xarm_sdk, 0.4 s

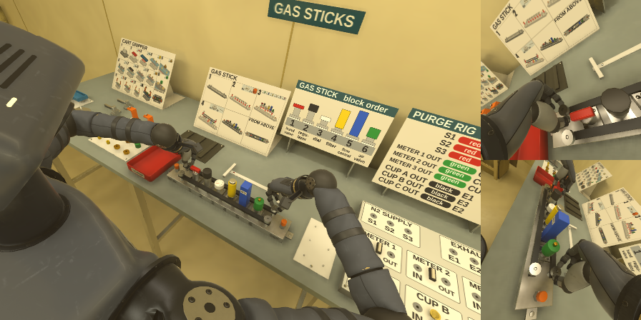R 515 -172 916, 1 0 -100, 38 93 1, 6, tips 16 31 123, 16 59 123, 6 44 73, -10 40 65, -22 39 59. L 513 182 909, 0 0 -100, -98 -20 1, 13, tips 15 -27 125, 15 -65 126, 6 -43 75, -10 -40 67, -21 -39 59. Base. Camera 32 -277 1520, 67 34 -66, 52 -85 8
right.set_servo_cartesian([514.8, -172.4, 916.3, 179.7, 0.6, 157.9])
right.set_gripper_position(49)
right.move_thumb(15.5, 30.8, 123.2)
right.move_index(16.2, 59.1, 123.4)
right.move_middle(6.1, 43.6, 73.2)
right.move_ring(-9.9, 40.4, 65.4)
right.move_little(-21.5, 39.0, 58.8)
left.set_servo_cartesian([513.5, 182.5, 909.2, 179.7, -0.2, -78.2])
left.set_gripper_position(112)
left.move_thumb(15.0, -26.6, 124.8)
left.move_index(15.4, -65.3, 125.9)
left.move_middle(6.2, -43.2, 74.6)
left.move_ring(-10.1, -40.2, 66.5)
left.move_little(-21.0, -39.2, 59.4)
base.move(0.0, 0.0, 0.0)

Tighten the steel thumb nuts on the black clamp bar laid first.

right.set_servo_cartesian([514.7, -172.9, 907.1, 180.0, -0.2, 157.9])
right.set_gripper_position(0)
right.move_thumb(18.0, 56.7, 113.3)
right.move_index(20.1, 37.0, 114.1)
right.move_middle(6.1, 43.6, 67.9)
right.move_ring(-9.9, 40.6, 60.3)
right.move_little(-20.4, 40.2, 55.0)
left.set_servo_cartesian([514.8, 182.7, 908.2, 179.7, -0.2, -78.2])
left.set_gripper_position(0)
left.move_thumb(16.4, -43.8, 119.9)
left.move_index(17.8, -46.9, 120.2)
left.move_middle(6.2, -43.2, 72.1)
left.move_ring(-10.0, -40.2, 64.0)
left.move_little(-21.0, -39.1, 57.4)
